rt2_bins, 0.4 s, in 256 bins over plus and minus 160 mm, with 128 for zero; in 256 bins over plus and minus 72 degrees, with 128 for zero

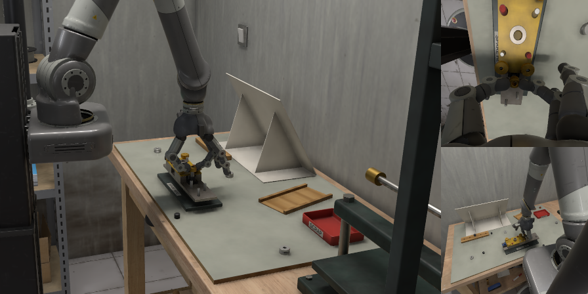R 402 72 96, 1 0 -100, 99 16 1, 15, tips 0 -20 157, 30 95 176, 0 18 159, -30 95 176. Base. Camera 55 -1498 707, 25 91 -32, 97 -25 3

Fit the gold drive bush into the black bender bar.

0 128 128 124 128 128 128 255 128 128 128 128 128 128 128 128 128 128 128 128 128 128 128
